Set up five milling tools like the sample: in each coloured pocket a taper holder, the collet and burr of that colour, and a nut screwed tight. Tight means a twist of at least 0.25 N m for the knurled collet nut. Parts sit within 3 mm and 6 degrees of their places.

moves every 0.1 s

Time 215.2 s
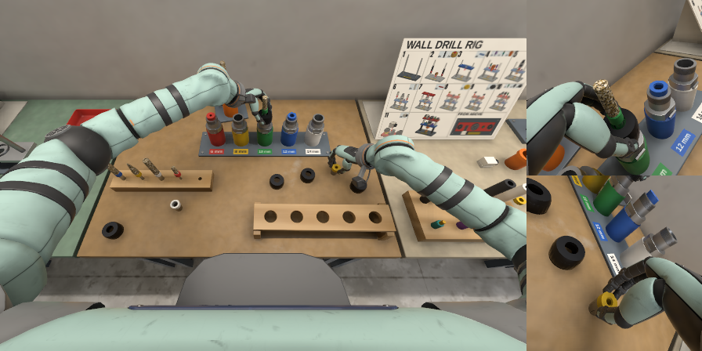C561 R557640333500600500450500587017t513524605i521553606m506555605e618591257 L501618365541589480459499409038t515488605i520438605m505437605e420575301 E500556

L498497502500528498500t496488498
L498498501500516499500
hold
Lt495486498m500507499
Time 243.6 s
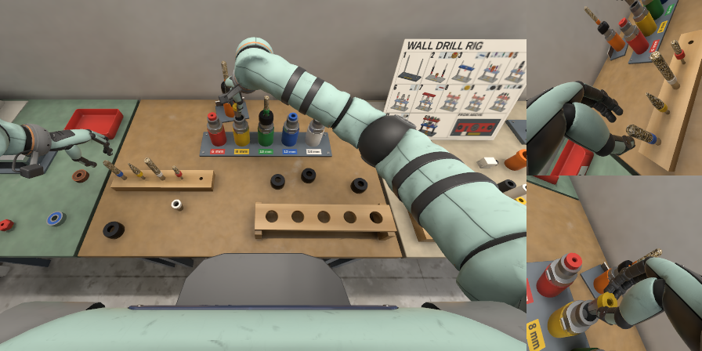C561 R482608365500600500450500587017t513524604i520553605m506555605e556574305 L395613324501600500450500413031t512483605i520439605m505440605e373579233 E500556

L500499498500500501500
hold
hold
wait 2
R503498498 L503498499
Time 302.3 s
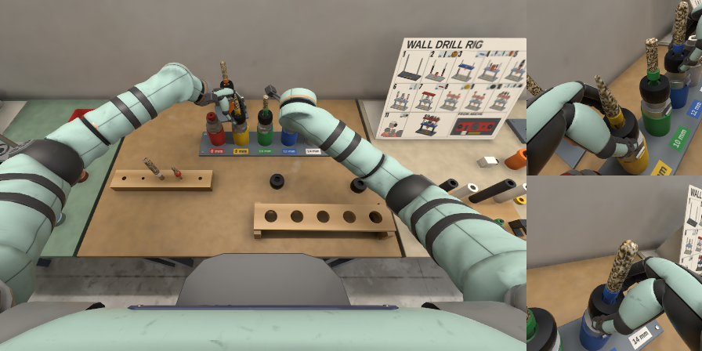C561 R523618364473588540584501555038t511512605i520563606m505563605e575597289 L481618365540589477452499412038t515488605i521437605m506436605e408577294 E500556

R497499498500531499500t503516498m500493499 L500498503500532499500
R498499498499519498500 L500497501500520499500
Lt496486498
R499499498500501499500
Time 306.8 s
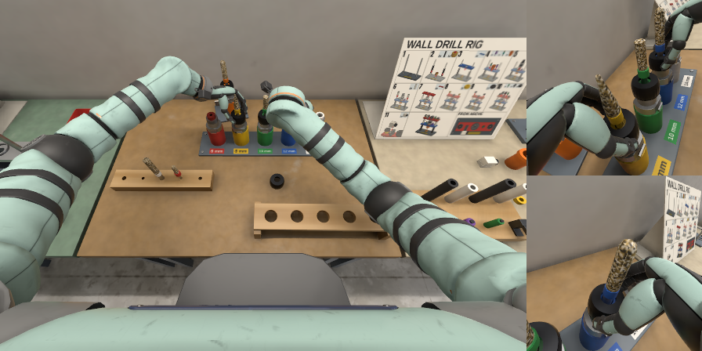C561 R523618364480588543592501540038t511512604i520563605m506563605e562601287 L481618365537588471438500422038t515487605i520438606m505436605e413577298 E500556

R499499499500506498500t501500500i500501500m500501500 L500498500500506500500t500499500i500499500m500499500
R500499500500493499500t500499500i500501500 L499498500500492500500t500501500i500498500m500498500
R501499500500482500500t500498500i500501500m500501500 L498498499500481500500t499501500i500498500m500498500
R501499500500470499500t500498500i500502500m500502500 L498499498500469501500t499501500i500498500m500497500
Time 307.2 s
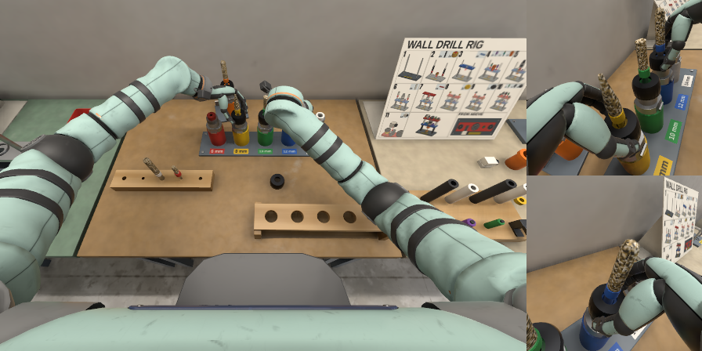C561 R523618364478588542588500547042t511511604i520565605m505565605e566601287 L481618365539588474445500416042t515489605i520435605m505435605e411577296 E500556

R502499501500460500500t500496500i500504500m500503500e560480506 L499499495500460501500t499503500i500496500m500496500e480506486
R503499501499454500500t501496500i500507500m500507500 L501498493500454500500t499505500i500493500m500495500e494522484
R504498501499451500500i500505500 L502498495500450499500t499503500m500496500e510529488
R503498501499450501500m500504500 L502498496501448500500
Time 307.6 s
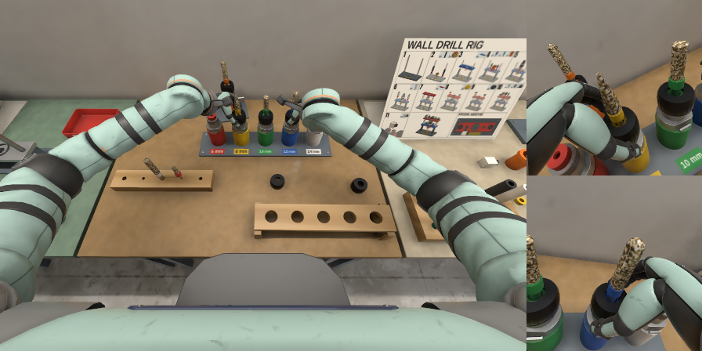C561 R523618364458589519540500592052t512507604i520571606m505571606e590590289 L481618364547588503510499400051t514493605i520429605m505430605e407584290 E500556

R502498502499450501500t501500500m500501500 L502499497501448501500t499500500
R502497504499450501500t501506500i500496500m500495500 L502498498501447501500t499495500i500505500m500505500
R502496505499450501500t501505500 L502498497501447501500m500505500
R501495505500456502500t500505500i500495500m500495500 L503499497500453501500e575526492
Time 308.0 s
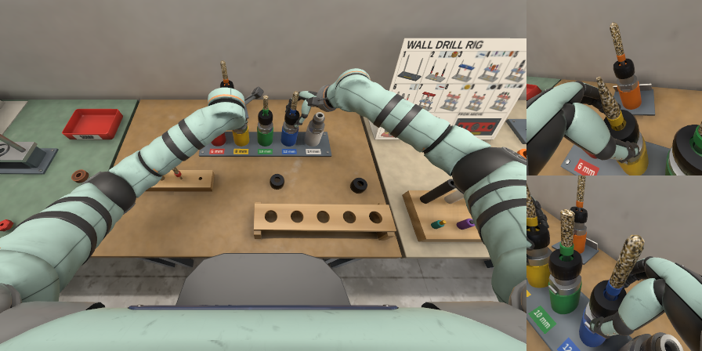C561 R523619364457589487475502597048t512509605i520570606m505570606e597578293 L481617365534588533571499430048t513492605i521430605m505431605e429597289 E500556

R498495503501466503500t500504500i500495500m500495500 L503500496499464501500t500496500i499505500m500505500
R497496500501479502500t500504500i500495500m500494500 L501501495499478502500t500501500i500505500
Rt500499500i500499500m500494500 Li500505500m500499500
R498498498500500500500t500501500i500498500m500499500 Lt500499500i500501500m500501500
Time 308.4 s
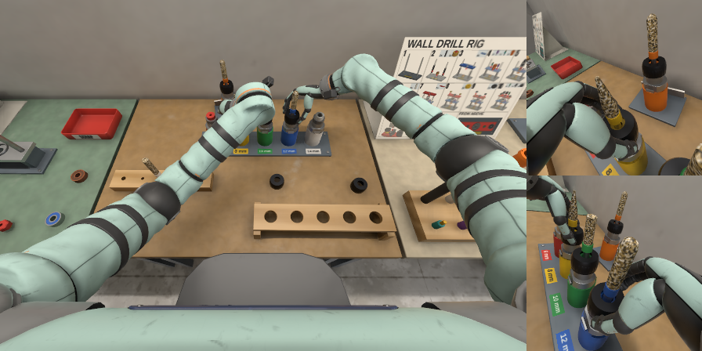C561 R523618365464588470436499577041t513511605i520565606m505564606e590577296 L481617364516588545595499468042t513490605i520436606m505434605e446601286 E500556

R499498498500502500500t500506499i499496499m500498498 L500500498499502501500t500493499i499502499m500503499
R500498498500508500500t501513498i499494499m500496498 L500499499500508501500t501487499i499505499m500506499
R501498498500517499500t501515498i499493499m500493498 L499499499500517500500t501486498i499507499m500507499
R501499497500528499500e518500490 L497499500500529500500t500490499i499506499m500506499e453492505
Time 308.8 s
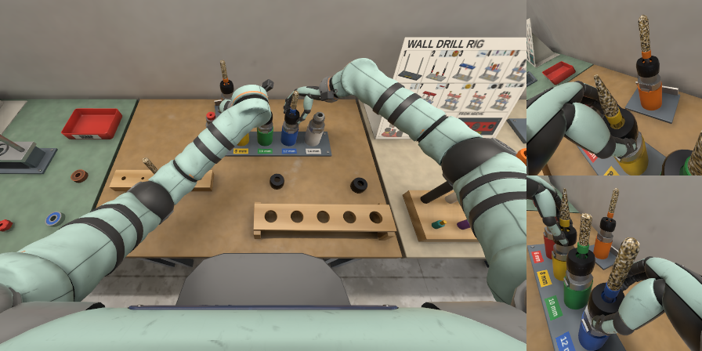C561 R523618365461589476447500585039t512513604i520564605m505564605e594577295 L481617364520588542590500456038t513486605i520436605m505435605e441601286 E500556

R501499496499538500500t501514498i499492499m500492499 L496499501499540500500i499507499
R500499495500544500500 L497499501499547500500t500489498i499507499m500507498
R499500495500548500500 L497499502499551499500t499487498i500507499e440469504
R499499495500550500500 L498500502499552499500
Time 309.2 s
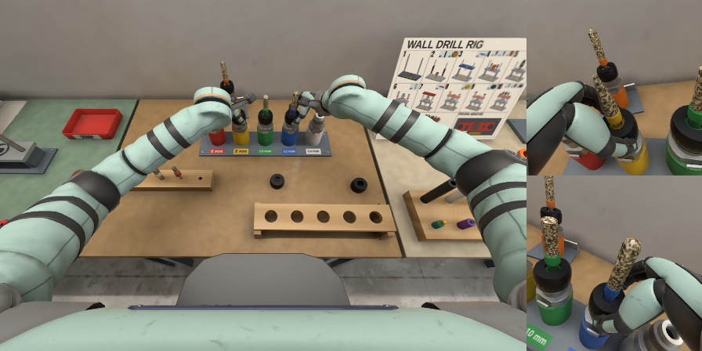C561 R523618365454589504509501600038t512513604i520564605m506565606e598580291 L481618365542589519542500409038t514487604i520437605m505436605e415591289 E500556

R498499496501550500500 L498500502499552499500
R498499496501550500500 L499499502499552499500t499487498
R497498497501550500500e436535499 L499499504500551499500
R497498497500545499500t503514498i499493499e425536491 L499498504500546498500
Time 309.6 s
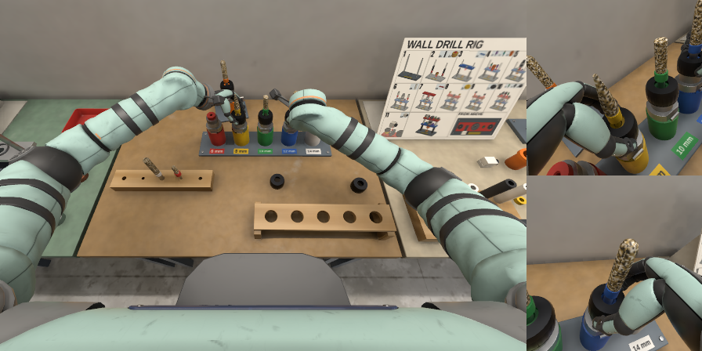C561 R523618364468588536576501565038t510512604i520563605m506563606e578595290 L481618365542589483465499406038t514486605i521437605m505435604e407579293 E500556

R497499497500535499500e431526488 L500497503500536498500
R498499497499523498500t506515498 L501497502501524499500
R499499498499510498500 L500497501501511499500
R499499499500503499500 Lt496486497m500505499
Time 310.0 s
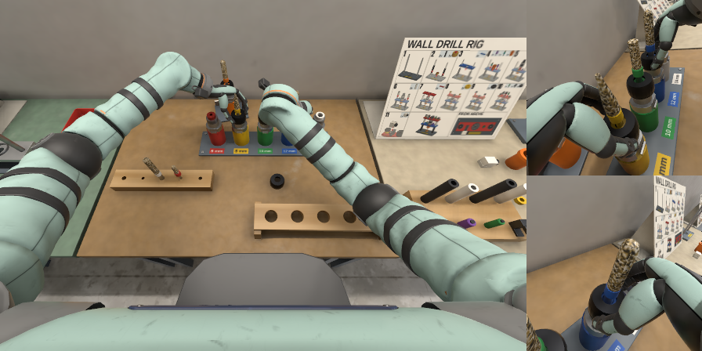C561 R523618364484588544594500534038t512512604i520563606m506563606e559602286 L481618365535588469433500426038t515487605i521437605m505436604e416577298 E500556

hold
L500498500
L500499499
hold
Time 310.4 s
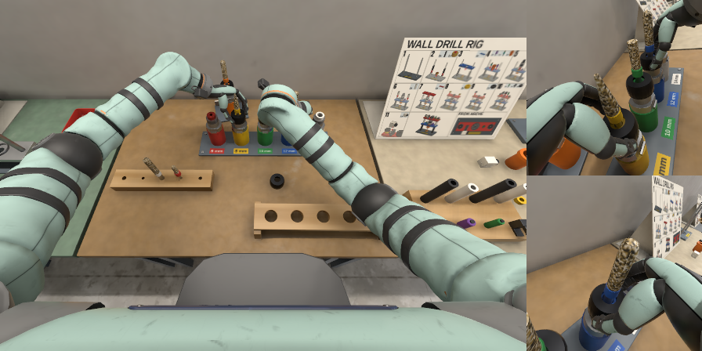C561 R523618364484588544594500534038t512512604i520563606m506563606e558602286 L481618365535588469433500426038t514487604i521437605m505436605e415577298 E500556

hold
hold
R499498499500499500500t502510499i499496500m500495499 L499498501500499500500t498491499i499504500m500504500
R499498499500496500500t501502500i500499500m500499500 L499497501500497500500t499498500i500501500m500501500
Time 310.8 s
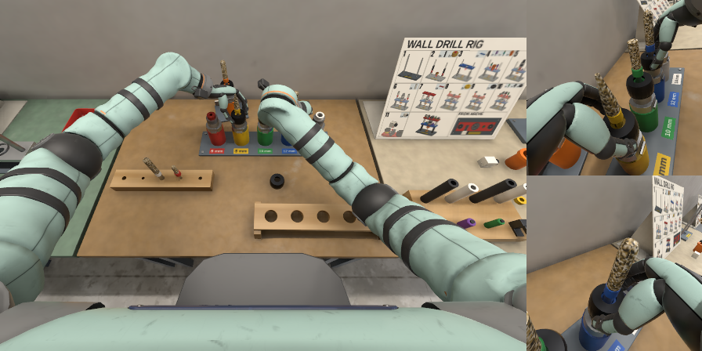C561 R523618364484588544594500535039t512512604i520564606m505564606e558602286 L481618365535588469434500425039t514488604i521437605m505436605e415577298 E500556

R500499500499488500500t500499500i500501500m500501500 L498498500500488500500t500501500i500499500m500499500
R501499501499478500500t500498500i500501500m500501500 L498499499500477501500t500501500i500498500m500498500
R502498500500467500500t500498500i500502500m500502500e554487505 L498499497499465501500t500501500i500498500m500497500
R503499500500458500500t500497500i500503500m500502500 L500499495499458500500t500502500i500498500m500497500e483509485
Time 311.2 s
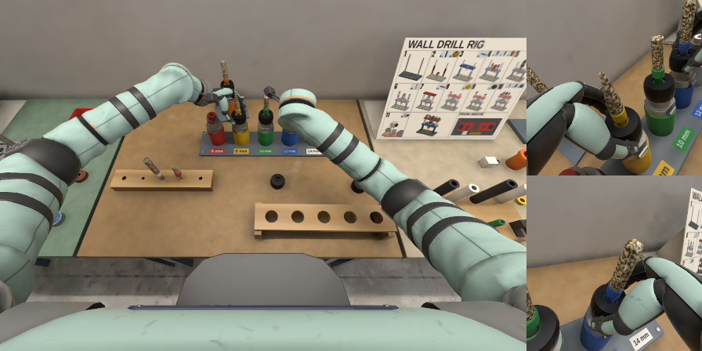C561 R523618364469588535573499568044t512510605i520566606m505567606e573599287 L481618365543589485470498405043t514490604i521435605m505434605e407577294 E500556

R504499501499453501500t500494500i500507500m500507500 L502498493500453499500t500505500i500493500m500495500e499525485
R503498501499450501500t500497500m500506499 L502498495501449500500t499503500i499493500e514530489
R502498501499449501500i500504499m500504499 L501498497501448500500i499495500m500497500
R502498503499450501500t500502500i500500499m500497499 L501498498501448500500t499497500i499502500m500502500
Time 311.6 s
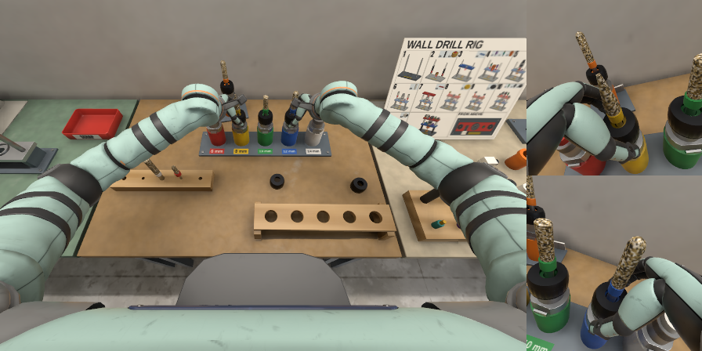C561 R522619364455589502506501600053t512507605i520572605m505572605e595586289 L481618365543588520544499410052t513493605i520428605m505429605e411588289 E500556

R502498504499450501500t500505500i500496500m500495500e508475512 L502498497501447501500t500494500i500504500m500505500
R502496505500451501500i500495500m500495500 L503499497500448502500i500504500
R501495504501459502500t500505500i500495500m500495500 L503499497500456502500t500495500i500505500m500505500
R498495502500469502500t500504500i500495500m500495500 L502499496500467502500t500501500i500505500m500505500
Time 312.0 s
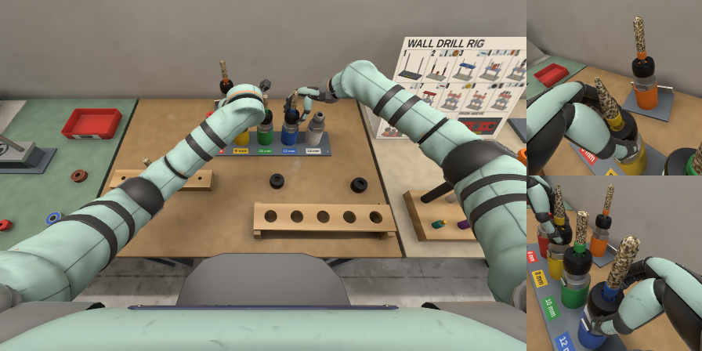C561 R523618365461589476448501586044t513511605i520567605m505567605e593578294 L481617365523588542589499454043t513489605i520433606m505434605e438599288 E500556

R497497499500483501500t500504500i500495500m500495500 L501500496499482502500t500501500i500505500m501500500
Rt500499500i500495500m500495500 L500500497499495501500i500506500
R499498498500501500500t500501500i500499500m500499500 L500500497500501501500t500495499i500502499m500503499
R499498498500503500500t501508499i500498500m500497499 L500500497500503501500t501490499i499504499m499506499e494496503
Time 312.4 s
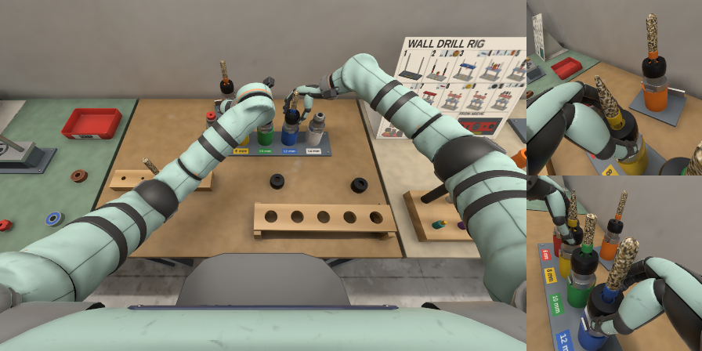C561 R523618365464588471437500578041t512511605i520564605m505563606e590578296 L481617364516588545594500467041t513488604i521436605m506434605e445600287 E500556

R500498497500511500500t501514498i499496499m500495498 L499499498499510500500t501485498i499506498m499508498e481495505
R501498497500520500500t502515498i499494499m500494498 L498499499499520500500t500487498i499508499e469497503
R501499496500531499500t502515498i499493499m500492498 L497499500499533500500t500487498i499509499m500509498e456496500
R500499495500541499500i499492499e517502488 L497499501500543500500t499487498
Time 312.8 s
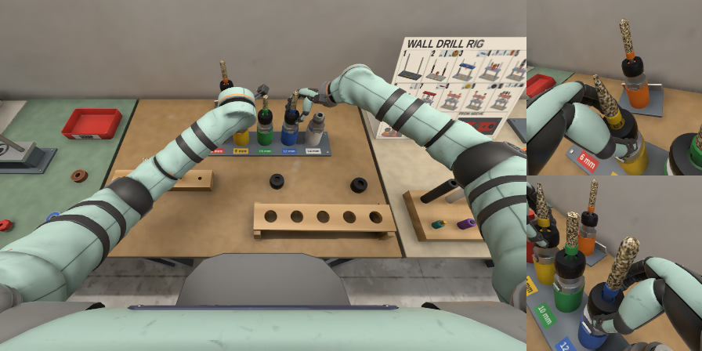C561 R523618365457589486470501595038t512513604i520564605m505563605e597577293 L481618365530588535575500434038t514487604i520437605m505435605e432599288 E500556

R499499494500546500500e505515488 L497499501500549499500
R498499495500548501500 L497500501499552499500i499507499m500507499
R498499496501550501500 L497500502499552500500
R498499496501550500500 L498499502499552500500
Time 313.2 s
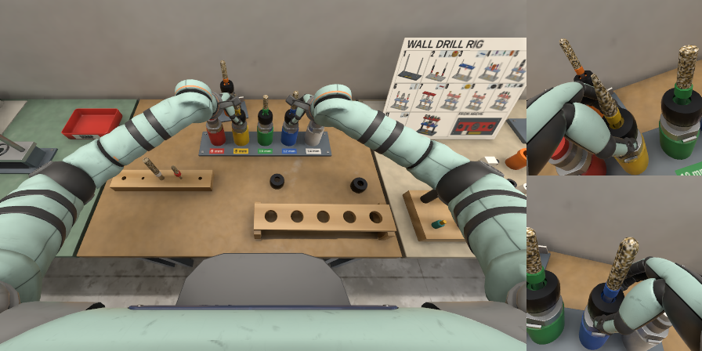C561 R523618364456588515533501594038t510513604i520564605m505564605e594586290 L481618365545589508517500401038t515486604i520437605m506435605e409587289 E500556

R497499496500550499500 L498499503499552499500t497488498m500508498
R496498497500550499500t506514498e431532499 L498498504500550498500
R496498498501543499500t509514498e426530491 L498497504501542498500
R496500498500532499500t513515498e435520489 L499497503501533498500
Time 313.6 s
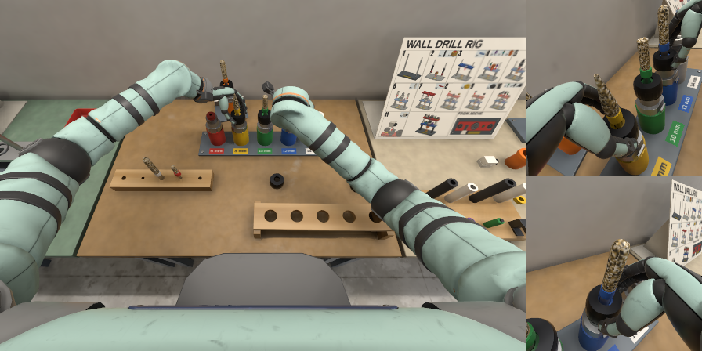C561 R523617364478588542589501545035t503514603i520562605m505561605e568600288 L481618365538589473443499418038t515487604i520437605m506436605e410578296 E500556

R496501499499520498500t516515499m499495499 L500497502500520499500t495487498m500507499
L500497501500508499500
hold
L499498501500501500500
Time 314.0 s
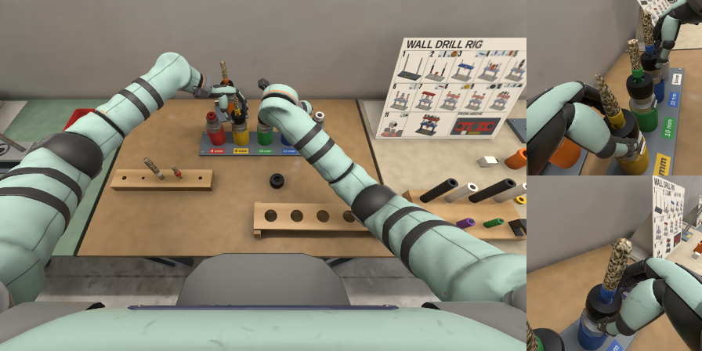C561 R523617364484588544594500535036t508513604i520563605m505562605e558602286 L481618366535588469433500426038t515487605i520437605m505436605e415577299 E500556

R498501501500501500500
R499499500500500500500 L499499499500500500500t494486498m500506499
hold
R499499500 L499499500
Lt493487497
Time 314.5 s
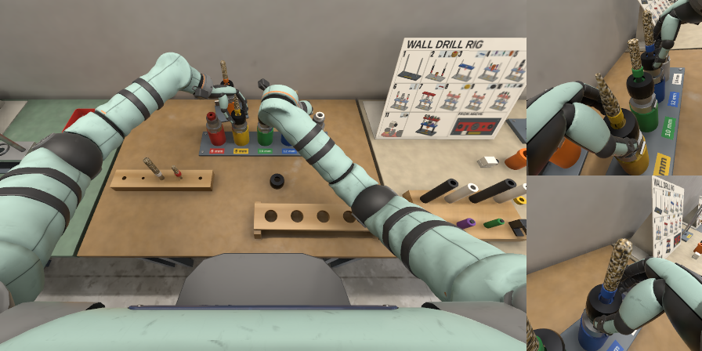C561 R523617364484588545594500535037t510513605i520563605m504562605e558602286 L481618365535588469433500425038t515487605i520437605m505436605e415577298 E500556

hold
Rt505508499i499496499m500497499 Lt496493499i500503499m500503499
Rt499500500i500500501m500499500 Lt501500500i500500501m500501500
Rt500499500i500501500m500501500 Lt501501500i500499500m500499500
Rt501499500i500502500m500502500 Lt500501500i500498500m500498500
Rt501498500i500502500m500502500 Lt499502500i500498499m500497500
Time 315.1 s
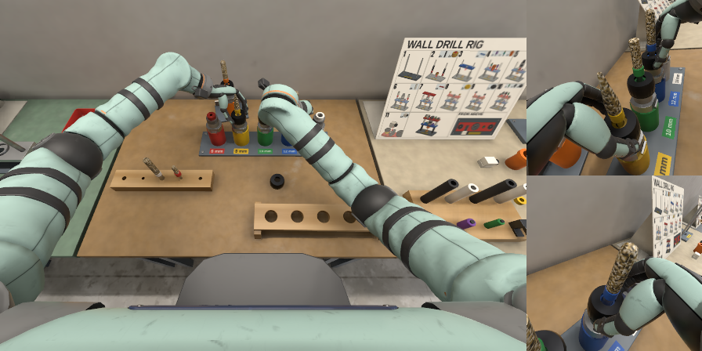C561 R523617364484588545594500534041t509511604i520565606m504564605e558602286 L481618365535588469433500426041t516489605i520436606m505435605e416577298 E500556

Rt501498500i500503500m500503500 Lt499502500i500497500m500497500
Rt502495500i500505500m500507500 Lt498504500i500495500m500495500
Rt502498500m501507500 Lt498502500
Rt502499500m501504500
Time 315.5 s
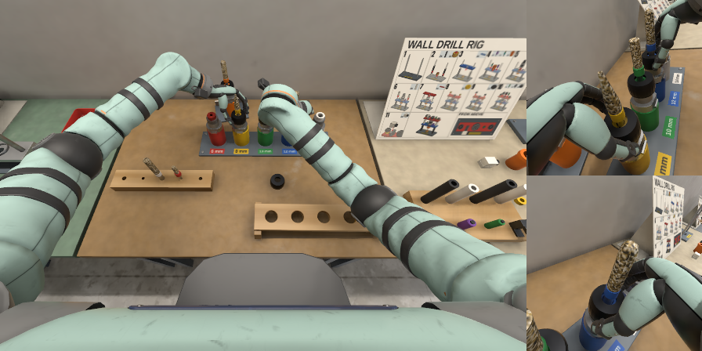C561 R523617364484588544594500535050t511507605i520569606m504570605e558602286 L481618365535588469433500426049t514492605i520431605m506431605e416577298 E500556

Rt502501500m501500500 Lm500499500
R501499499500496500500 L501498498500496500500t499499500
R501500500500487500500 L500497498500487500500
R502500501500476500500 L499498498500476501500
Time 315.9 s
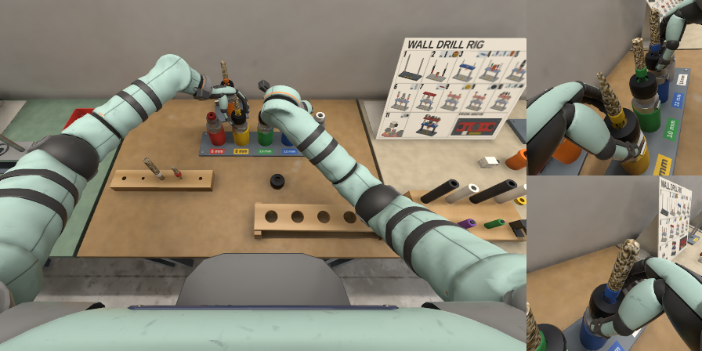C561 R523618364480588543590499543050t512508605i520570606m505570605e562602286 L481618365538588472440500420049t513492605i520430605m506430605e413578296 E500556

R503499501500466500500e555485506 L499498497500465501500
R504499500500459501500 L500498495500460500500
R504499500499457501500 L501499495500459499500e494512490
R503497501499462501500t500501500 L501498497501463499500i500501500m500501500
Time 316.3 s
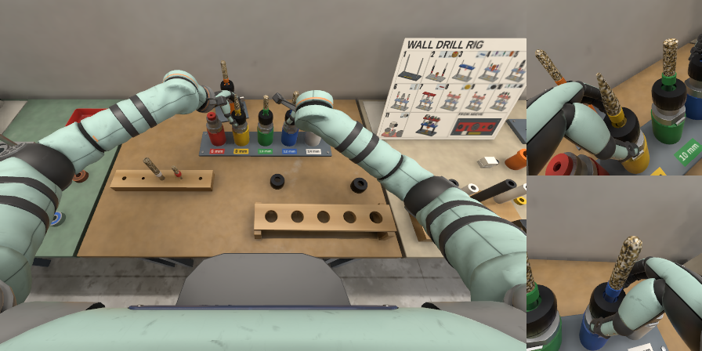C561 R523618364461589525552499585049t512508605i520570606m505570605e586594288 L481618365546588496493499400049t513491605i520430605m506430605e405579292 E500556

R502497502500470501500t501508499i500497499m500496499 L500498498501470500500t501492499i499504500m500504499
R501497502500481501500t500502500i500499500m500498500 L499498499501481500500t500499500i500502500m500502500
R501497500500492501500t500505500i500495500m500495500 L499499500500491500500t500495500i500505500m500505500
Rt500499500i500495500m500495500 Lt500501500i500505500m500504501
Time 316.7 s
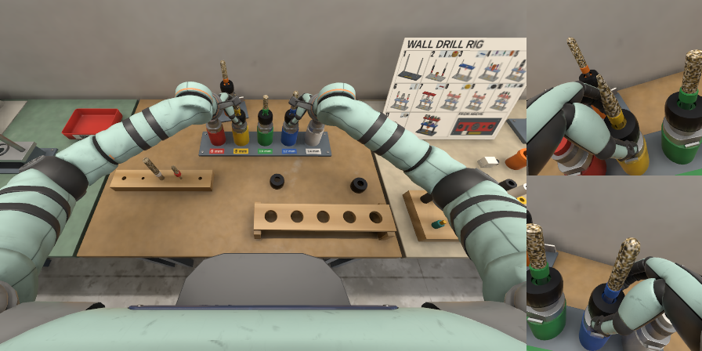C561 R523618365455588512525500597044t513511604i520568605m505567605e593589288 L481618365546588511524500403044t513490605i520433605m505433605e408584290 E500556

Rm500495500 Li500505500m500505500
Ri500495500m500499500 Li500505500m500505500
Rt500508499i500497499m500497499 L500498499i500501500m500505500
Rt501521497i499493499m500492498 Lt500491499i500503499m500503499
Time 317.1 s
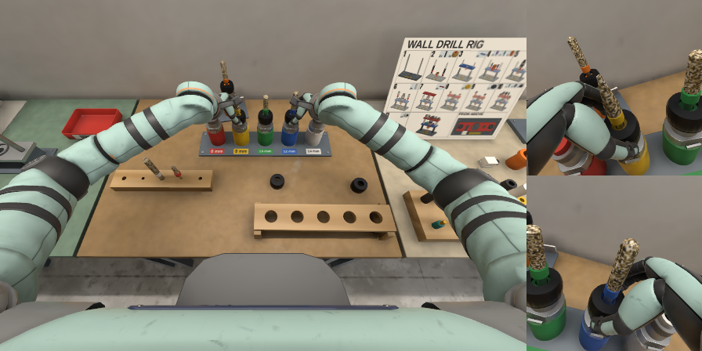C561 R523618365454588512525500597041t513510604i520564605m505564605e594589287 L481618365546588511524500403041t513491605i520438606m505437606e408584290 E500556

Rt502531493i499488498m499487496 Lt501478496i499508498m500508497
Rt502527494m499488497 Lt502469492i499514496m499513495
Rt501520496i499491499m500491498 Lt502470492m499514495
Rt501523495i499489498m500489497 Lt502469492i498516496m499516495
Rt501522495i499490498m500490497 Lt501477496i498512498m500512497
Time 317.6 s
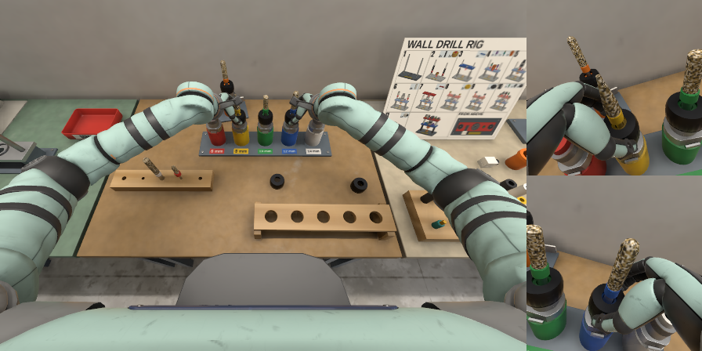C561 R523618364454588512525500597038t513513605i520563605m505564605e594589287 L481618365546588511524500403037t513488604i520438605m505438605e408584290 E500556

R500499499500503500500t501525494i499489498m500489497 L500498499500504500500t501478496m500511497
R500499499500509500500t502528492i499487497m500487496 L500499499500510500500i499511498
R500499498500515500500t502526493i499488497m500488496 L500499500500514500500t501476495i499512498m500512497
R500499498500518500500t503527492i498488497m499487496 L500499500500517500500t499473493i499514497m500513496
